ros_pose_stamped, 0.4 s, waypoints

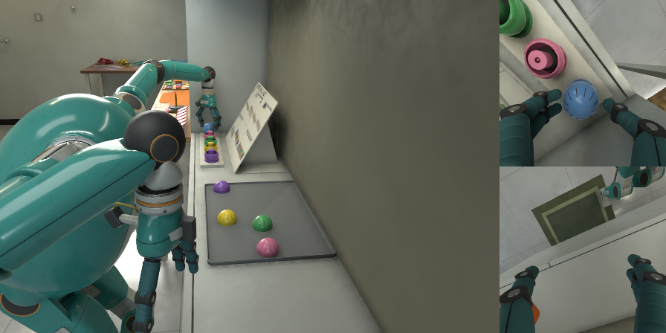R 250 -480 168, 0 0 -100, 36 93 0, 126, tips 0 -75 146, 12 74 147, -12 74 147. L 353 751 62, -1 0 -100, -73 68 0, 60, tips 0 39 145, 12 -38 146, -12 -39 146. Base. Camera 301 -908 543, 14 91 -38, 99 -14 2
right_pose: {position: {x: 0.2499, y: -0.4802, z: 0.1680}, orientation: {x: -0.184, y: -0.983, z: 0.001, w: 0.001}}
right_gripper: {position: 0.1261}
right_thumb: {thumb_x: 0.0000, thumb_y: -0.0749, thumb_z: 0.1456}
right_index: {index_x: 0.0115, index_y: 0.0737, index_z: 0.1467}
right_middle: {middle_x: -0.0115, middle_y: 0.0737, middle_z: 0.1467}
left_pose: {position: {x: 0.3528, y: 0.7511, z: 0.0617}, orientation: {x: 0.398, y: -0.917, z: 0.000, w: 0.004}}
left_gripper: {position: 0.0602}
left_thumb: {thumb_x: 0.0000, thumb_y: 0.0387, thumb_z: 0.1450}
left_index: {index_x: 0.0115, index_y: -0.0385, index_z: 0.1463}
left_middle: {middle_x: -0.0115, middle_y: -0.0387, middle_z: 0.1464}
base: {forward: 0.0000, left: 0.0000, turn_left: 0.000}

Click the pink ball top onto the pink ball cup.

right_pose: {position: {x: 0.2492, y: -0.4805, z: 0.1675}, orientation: {x: -0.184, y: -0.983, z: 0.001, w: 0.001}}
right_index: {index_x: 0.0115, index_y: 0.0736, index_z: 0.1468}
right_middle: {middle_x: -0.0115, middle_y: 0.0736, middle_z: 0.1468}
left_pose: {position: {x: 0.3547, y: 0.7140, z: 0.1014}, orientation: {x: 0.360, y: -0.933, z: 0.000, w: 0.003}}
left_gripper: {position: 0.0644}
left_thumb: {thumb_x: 0.0000, thumb_y: 0.0406, thumb_z: 0.1450}
left_index: {index_x: 0.0115, index_y: -0.0399, index_z: 0.1463}
left_middle: {middle_x: -0.0115, middle_y: -0.0405, middle_z: 0.1464}
